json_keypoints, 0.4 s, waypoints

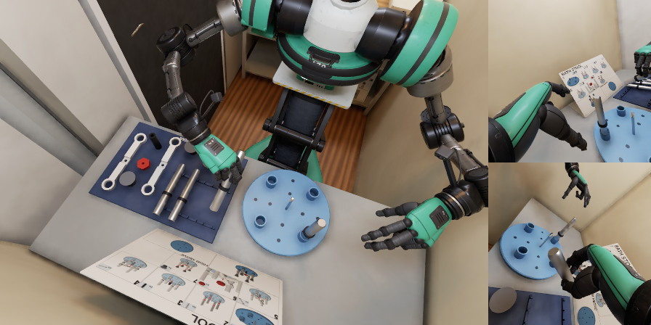R 477 -106 186, 13 19 -97, 22 95 21, 18, tips 15 30 124, 24 64 125, 6 62 124, -10 42 56, -22 42 51. L 470 268 246, 26 -52 -81, -85 29 -45, 96, tips 15 12 123, 24 -105 124, 6 -106 125, -10 -40 66, -22 -39 60. Base. Camera 715 36 804, -42 -17 -89, -43 90 2
{"right": {"points": [462.2, -128.5, 302.9, 473.2, -123.8, 182.0, 481.7, -87.6, 190.1], "thumb": [15.0, 30.3, 123.7], "index": [23.8, 64.2, 125.0], "middle": [5.8, 62.5, 124.4], "ring": [-10.2, 42.3, 56.0], "little": [-21.9, 41.6, 50.8]}, "left": {"points": [439.6, 331.0, 343.4, 421.3, 284.6, 219.8, 519.4, 251.6, 272.1], "thumb": [15.0, 12.3, 123.0], "index": [23.7, -105.4, 124.3], "middle": [5.9, -106.1, 125.3], "ring": [-9.8, -40.1, 66.5], "little": [-21.5, -39.2, 60.2]}, "base": [0.0, 0.0, 0.000]}

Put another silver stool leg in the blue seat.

{"right": {"points": [452.0, -73.4, 336.1, 436.3, -46.1, 219.6, 446.2, -24.9, 225.8], "thumb": [16.3, 48.3, 117.7], "index": [22.4, 54.5, 122.1], "middle": [5.5, 54.8, 121.3], "ring": [-10.4, 42.4, 55.9], "little": [-21.4, 41.6, 50.6]}, "left": {"points": [438.9, 331.4, 342.2, 420.6, 284.4, 218.8, 518.7, 251.6, 271.3], "thumb": [15.0, 12.0, 123.1], "index": [23.8, -105.4, 124.3], "middle": [5.5, -106.2, 125.3], "ring": [-9.8, -39.7, 66.2], "little": [-21.4, -39.2, 60.1]}, "base": [0.1, 0.1, 0.000]}
